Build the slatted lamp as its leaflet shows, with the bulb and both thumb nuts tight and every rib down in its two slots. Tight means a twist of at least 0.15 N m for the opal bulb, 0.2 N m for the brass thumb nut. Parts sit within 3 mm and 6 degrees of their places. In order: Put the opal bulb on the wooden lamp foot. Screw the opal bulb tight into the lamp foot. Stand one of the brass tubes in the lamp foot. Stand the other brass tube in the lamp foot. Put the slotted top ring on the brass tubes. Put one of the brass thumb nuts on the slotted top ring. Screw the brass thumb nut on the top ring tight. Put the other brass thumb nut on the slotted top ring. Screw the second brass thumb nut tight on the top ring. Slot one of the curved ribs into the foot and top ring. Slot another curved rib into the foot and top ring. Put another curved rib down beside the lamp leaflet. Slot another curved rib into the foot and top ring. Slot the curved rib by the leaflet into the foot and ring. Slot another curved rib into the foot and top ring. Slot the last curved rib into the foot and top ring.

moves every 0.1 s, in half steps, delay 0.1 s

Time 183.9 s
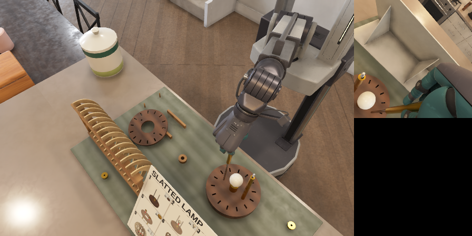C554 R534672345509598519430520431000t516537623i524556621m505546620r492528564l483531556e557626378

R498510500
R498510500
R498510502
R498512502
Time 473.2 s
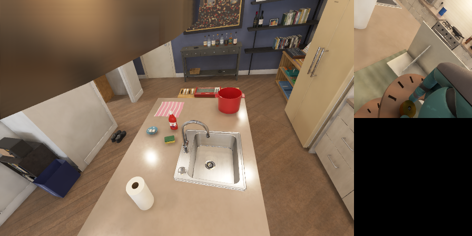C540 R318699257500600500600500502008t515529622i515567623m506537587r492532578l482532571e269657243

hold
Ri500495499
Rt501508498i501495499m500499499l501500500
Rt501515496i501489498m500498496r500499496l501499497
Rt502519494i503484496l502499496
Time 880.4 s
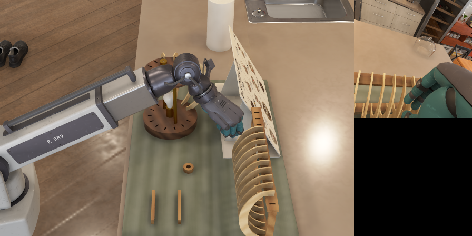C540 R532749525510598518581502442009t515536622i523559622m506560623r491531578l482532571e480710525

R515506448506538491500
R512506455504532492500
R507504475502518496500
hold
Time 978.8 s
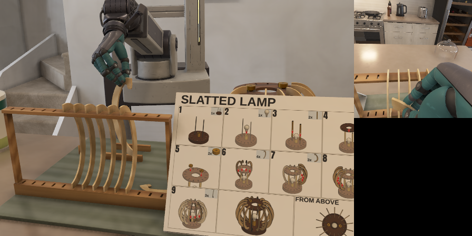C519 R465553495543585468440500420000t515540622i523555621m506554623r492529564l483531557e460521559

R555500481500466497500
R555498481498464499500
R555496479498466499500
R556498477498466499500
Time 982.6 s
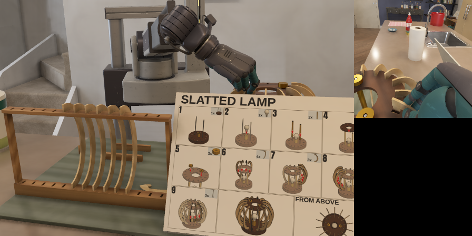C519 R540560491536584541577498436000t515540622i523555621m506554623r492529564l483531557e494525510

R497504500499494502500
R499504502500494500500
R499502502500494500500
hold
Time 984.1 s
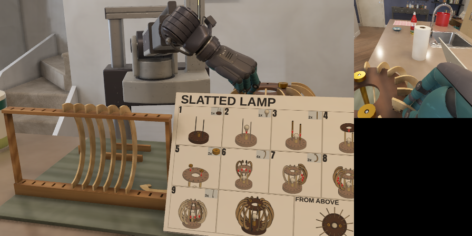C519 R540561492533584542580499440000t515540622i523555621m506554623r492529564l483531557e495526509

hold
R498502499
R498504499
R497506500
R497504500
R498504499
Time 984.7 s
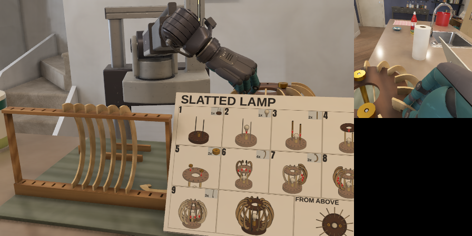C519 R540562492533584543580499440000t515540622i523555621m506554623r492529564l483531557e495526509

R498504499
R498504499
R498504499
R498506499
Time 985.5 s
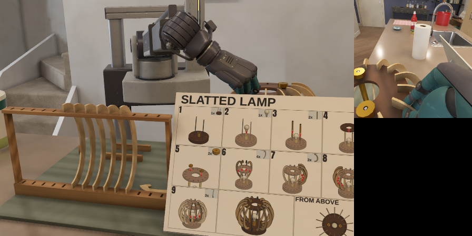C519 R540564492533584542580499440000t515544621i523553621m506552622r492529564l483531557e495528509

Rt501510496i500497499
hold
hold
Ri499497499
hold
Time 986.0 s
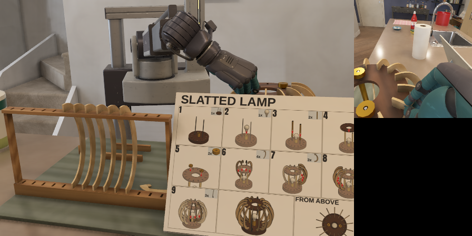C519 R540564492533584542580499440000t515543621i524553621m506553622r492529564l483531557e495528509

Rt501508496
Rt501504499i500499500m500498500
Rt500499500i501500500m500501500
Ri500501500
Ri500501500m500501499
Rt500499500m500501500
Rt500498500i500503501m500502500
Rt500493500i500506501m500506500r500500503l500500502
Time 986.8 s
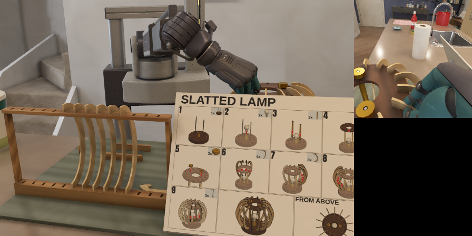C519 R540564492533584542580499440000t515541621i523554621m506554622r492529564l483531557e495528509

Rt500492500i500507501m500507500l499500504
Rm500506501r499501510l499500509
Rr499501510l499500509
Rr499502509l500501509
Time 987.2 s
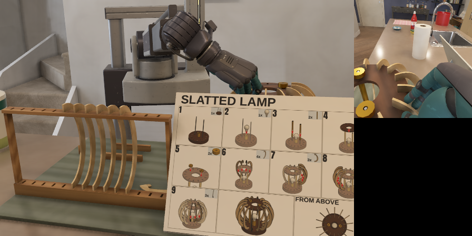C519 R540564492533584542580499440013t515534621i523561623m506562623r491530574l482531566e495528509

Ri500501500r500501505
Rt500499501r500501503
hold
Rl500500501
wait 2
R497496497
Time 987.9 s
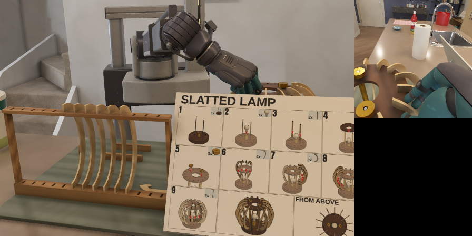C519 R540564492533584542580499440014t515533622i523562623m506562623r491531578l482532570e495528509

R497492497
R495486496
R495480496
R494474495
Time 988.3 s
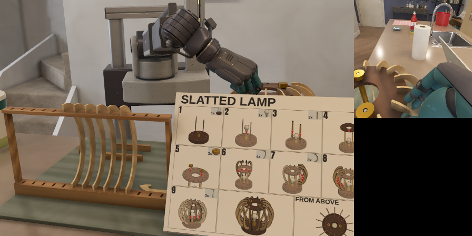C519 R540561491533584542580499440014t515533622i523562623m506562623r491531578l482532571e495526509

R494472495
R492470494
R492470494
R494468492
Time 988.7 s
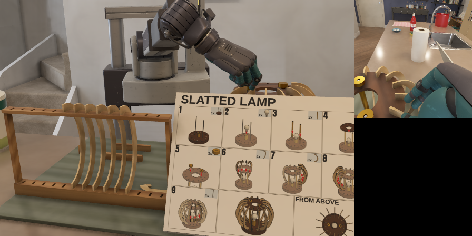C519 R539555490533584542580499440014t515533622i523562623m506562623r491531578l482532571e494520507

R495470493
R495476496
R497484497
R497490497
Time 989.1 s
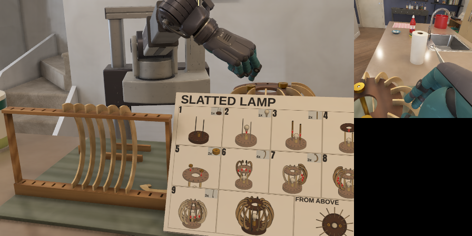C519 R538550490533584542580499440014t515533622i523562623m506562623r491531578l482532571e494516506

hold
hold
hold
B499498500
B497489500
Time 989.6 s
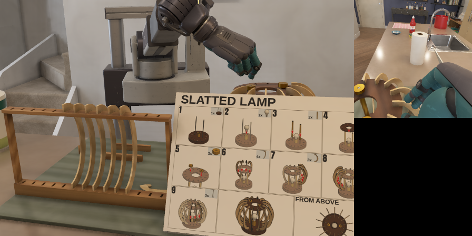C519 R538549489533584543580499440014t515533622i523562623m506562623r491531578l482532571e493515506

B493475500
B489462500
B487453500
B486450500
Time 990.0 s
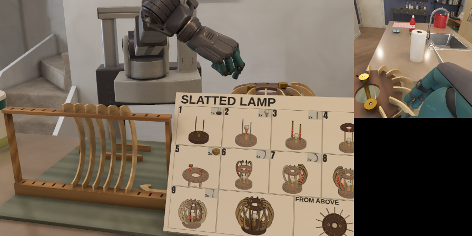C519 R520549494533584542580499440014t515533622i523562623m506562623r491531578l482532571e478515510

B486452500
B488458500
B491468500
B495483500
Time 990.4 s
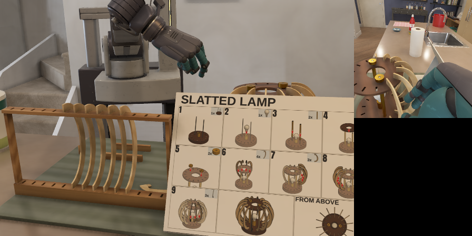C519 R505549498534584542580498440014t515533622i523562623m506562623r491531578l482532571e462516515

hold
hold
hold
hold
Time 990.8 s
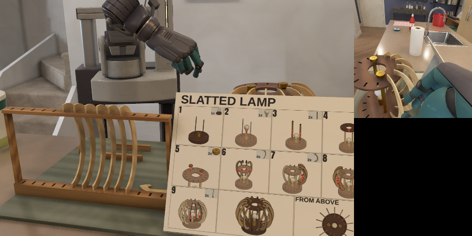C519 R505549498533584543580499440014t515533622i523562623m506562623r491531578l482532571e460516515

hold
hold
hold
R494500498497500500500
R488498492492498501500
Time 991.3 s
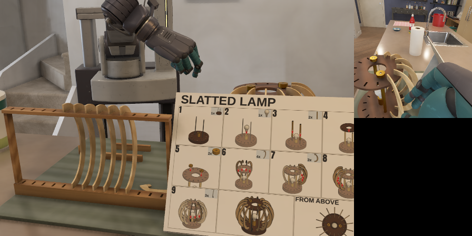C519 R505549498533584542580499440014t515533622i523562623m506562623r491531578l482532571e460515515

R479496487483496504500
R470494485476494506500
R463494482469494508500
R459494481465492510500
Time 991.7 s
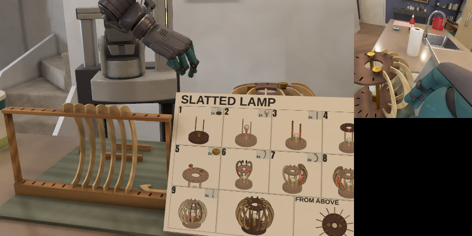C519 R500549496529590532582493443014t515533622i523562623m506562623r491531578l482532571e457513517

R457494479466492513500
R457494479466492513500
R460494479467490514500
R460494476466490515500t500503500i500498500m500498500
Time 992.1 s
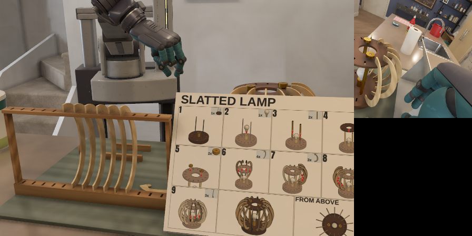C519 R491548491520598509586487451014t515533622i523562623m506562623r491531578l482532571e453510521

R458496475467490517500t501505499r500500499
R457498476467490517500t501509497i500496499m500496498r500499497l500500498
R455500475468488520500t500501500i500499500m500499500r499500500l500501500
R455504475469488521500r500500501l500500501
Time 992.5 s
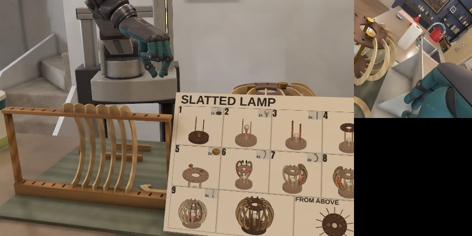C519 R483547485508599487591488460005t515539621i523559622m506559622r491531577l482532570e449508523

R457508474469488521500t500496501m500501501
R458514469470488519500l500500501
R455524464472490521500t500499500
R454536461476490522500
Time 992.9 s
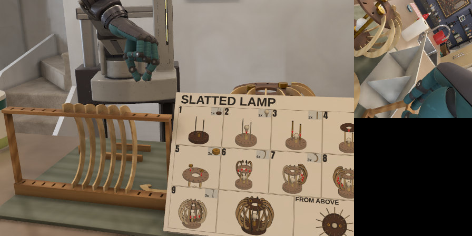C519 R473549478495594466596494471009t515536622i523560622m506559623r491531578l482532571e446511524

R466544466484492515500
R482546472492496506500
R493536481
R496524489
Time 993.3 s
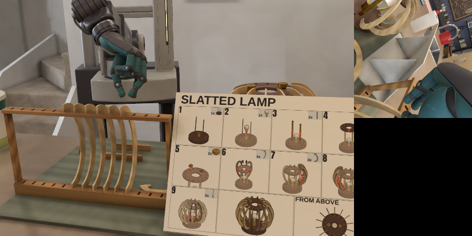C519 R467559471489589456597500476009t515535622i523560622m506559623r491531578l482532571e444518521

hold
hold
R498500499
hold
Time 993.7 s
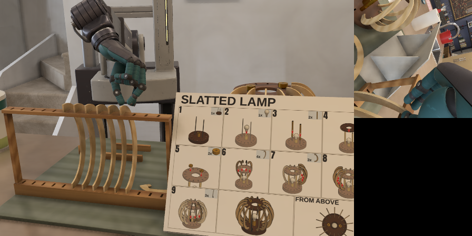C519 R467560470489589456597500475009t515535622i523560622m506559623r491531578l482532571e444519520

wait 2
R498502499
R498504496
R498508496499500502500
R498510493
R498510493
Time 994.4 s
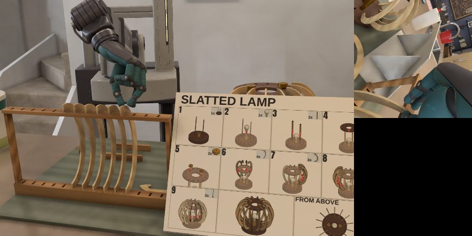C519 R467561470488589456597500475009t515535622i523560622m506559623r491531578l482532571e444521520

R497510495
R495510496
hold
R497504497
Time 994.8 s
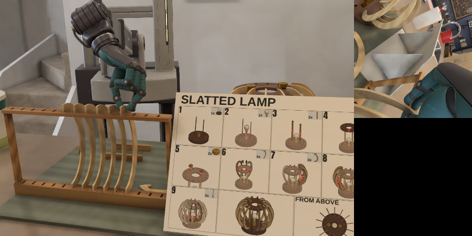C519 R467563469488589456597500475009t515535622i523560622m506559623r491531578l482532571e444522519

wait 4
Rt501504499i500498500m500498499r500500498l500500499
Rt501509497i500496499m500495498r500499496l501499497
Rt501512496i499494499m500494498r500499496l502499496
Rr500499496l502499496
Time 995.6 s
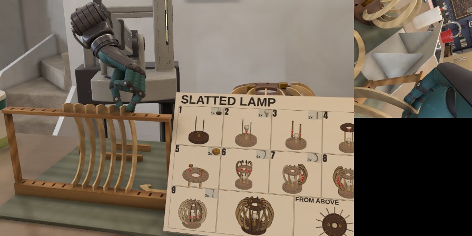C519 R467564469488589456597501475002t516540620i523557622m506557622r491531576l482532569e444523519

Ri499496499m499496499r500499496l502499496
Ri499495498r500499496l501499496
Ri500496499r500499496l501499496
Rt501505498i500497499m500497499r500499496l501499496
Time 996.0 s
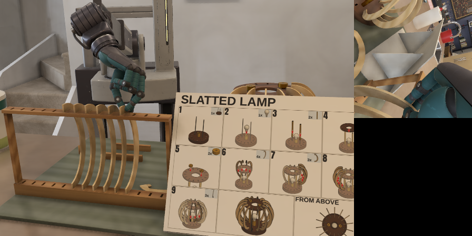C519 R467564469488589456597500475000t515541620i523557622m506556622r492529571l484530562e444522519

Rt501507497i500496499m500496498r500499496
Rr500499496l500500498
Rt501507498i499497499m500497499r500499496l500501498
Rt500505498r500500496
Rt501508498i499496499m500496499l500501499
Rt501508497m500495498r500500497l500501499
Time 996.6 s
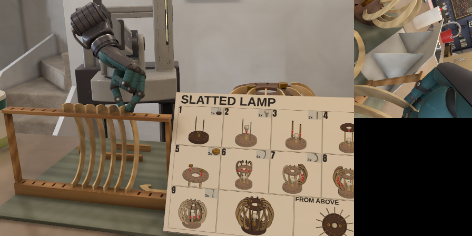C519 R467564469488589456597500475000t515541621i523557622m506556622r492528566l484530558e444522519

Rr500500497
R498500499t501509496i499494498
hold
hold
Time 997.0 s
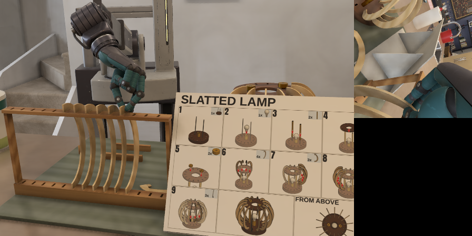C519 R467564469488589456597500475000t515541621i523556621m506555622r492528564l483531557e444522519

R498498499
R498496499
R498492499
R498490499
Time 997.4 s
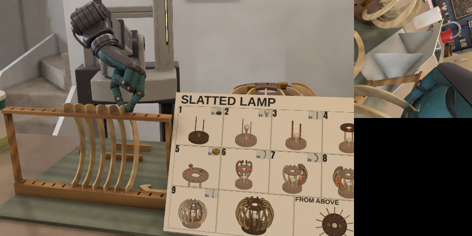C519 R467563469488589456597500475000t515541621i523556621m506555622r492528564l483531557e444522519

R498488499
R500488500
R499492502
Ri499496499m499494498r500501499
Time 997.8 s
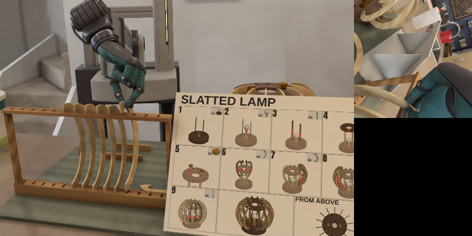C519 R467561469488589456597500475000t515541621i523556621m506555622r492528564l483531557e444520519

hold
hold
hold
R498490499
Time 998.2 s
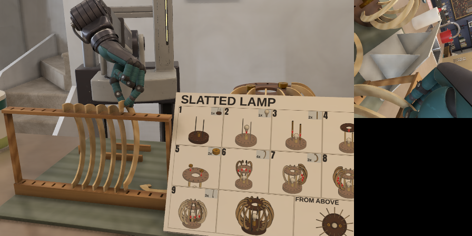C519 R467561469488589456597500475000t516541621i523557622m506555623r492529564l483531557e444520519

R498480499
R496472499
R496470499
R497474500
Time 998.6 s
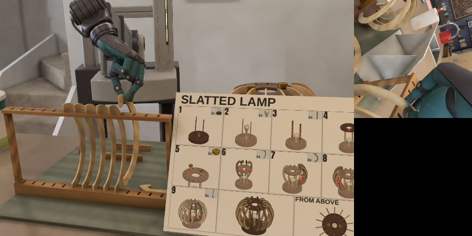C519 R466555469488589456597500475000t516541621i523557622m506555623r492529564l483531557e444515519

R498480499
R498488499
hold
hold
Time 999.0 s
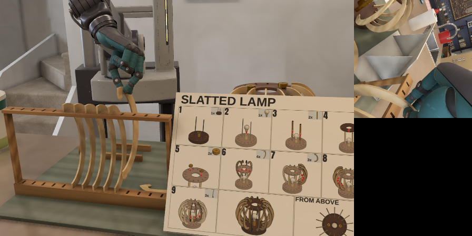C519 R466553469488589456597500475000t516541621i523557622m506555623r492529564l483531557e444513519

hold
hold
R500500506
R503498515t500509497i500495499m500494497
R507492529
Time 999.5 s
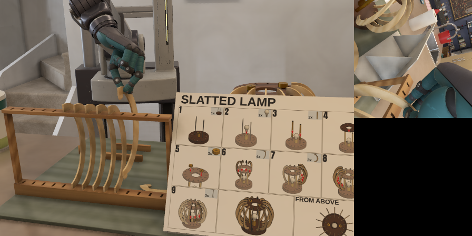C519 R467553470488589456597500475000t515541621i523556622m506555623r492529564l483531557e444513520

R509488545
R516490558
R524492565501502498500
R536494560500502497500
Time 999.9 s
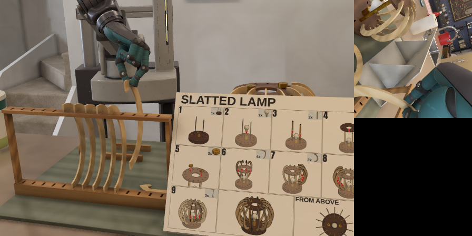C519 R472550483488589456597500474000t515540621i524556621m506555622r492529564l483531557e447512531

R545496555500502494500
R549500550498502496500
R549500550
R552500553500502500500
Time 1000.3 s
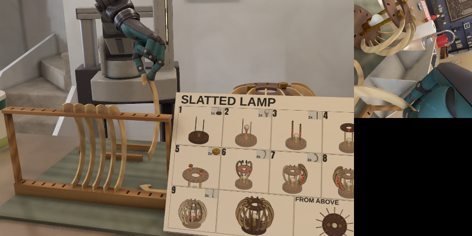C519 R481550493489588455596498473000t515540621i524556621m506555622r492529564l483531557e455513544

R551498551500504500500
R552498550500504500500
R553498548498504499500
R553498545t500510496i499497499
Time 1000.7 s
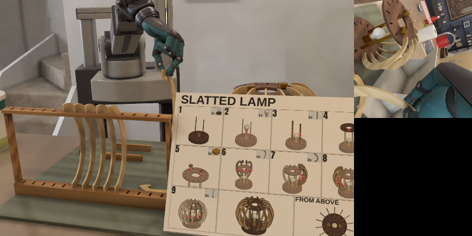C519 R493550504488588454595498470000t515540621i524556621m506555622r492529564l483531557e465513555

R552498544500502500500
R555498544500504500500
R556500542500504500500
R556500542500504500500
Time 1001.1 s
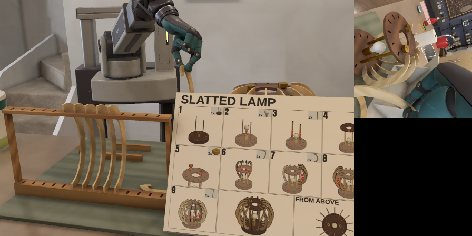C519 R506550514486588454595498468000t515540621i523556621m506555622r492529564l483531557e475513564

R559500542500506500500
R557498541500506500500
R557498538500506500500
R558498537500506500500
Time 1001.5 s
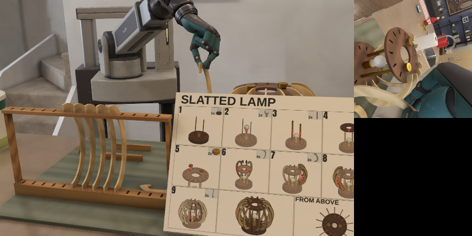C519 R517549522484588454593498464000t515540621i523556621m506555622r492529564l483531557e487513572

R561498536501506498500
R562498535500506497500
R566500533498506499500
R568498529500508500500
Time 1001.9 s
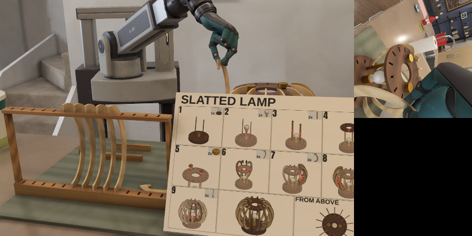C519 R533549531482587455591498459000t515540621i523556621m506555622r492529564l483531557e499513579

R569496524501510498500
R568494519501512498500
R566494515500514500500
R567494507500514500500
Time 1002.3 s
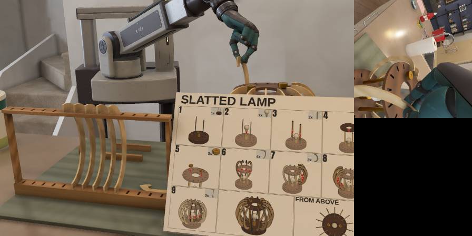C519 R545548534478588457587498451000t515540621i523556621m506555622r492529564l483531557e514512583

R570496502500516500500
R570498494500518500500
R574500490501520498500
R574502484500522497500
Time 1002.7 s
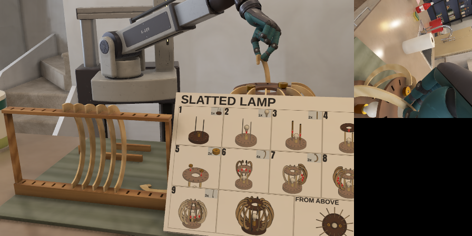C519 R563548534472588461579498438000t515540621i523556621m506555622r492529564l483531557e532511583

R569502480498524499500t501511495i500498499m499493496
R566506475500528500500
R563512469500528500500
R554522464500528500500
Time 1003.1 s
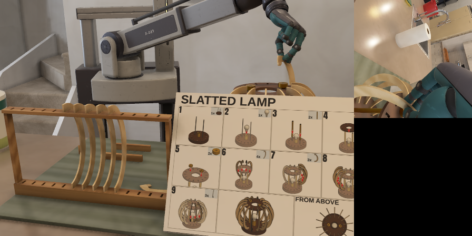C519 R575549529465588467567498426000t515541621i524557622m506554622r492529564l483531557e552511579

R545534462501528498500
R524542463501522498500
R504542467501516498500
R485532477
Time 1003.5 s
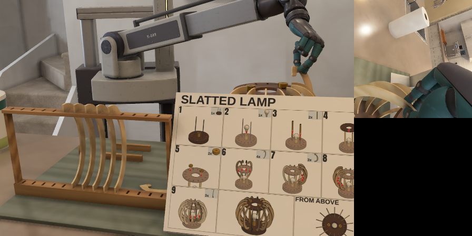C519 R581557523461588474553499415000t515541621i524557622m506554622r492529564l483531557e563517572

R476520485
R478510492
R485504495
hold
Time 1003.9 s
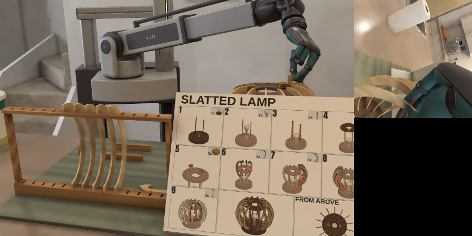C519 R578560521461588474553499415000t515541621i524557622m506554622r492529564l483531557e560520570

R495500496
hold
hold
hold
hold
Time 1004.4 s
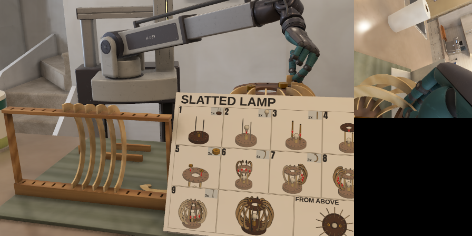C519 R577560521461588474553499415000t515541621i524557622m506554622r492529564l483531557e559520570

Ri499496499m500494497
hold
hold
R498500499503500500500
R497500500505500497500
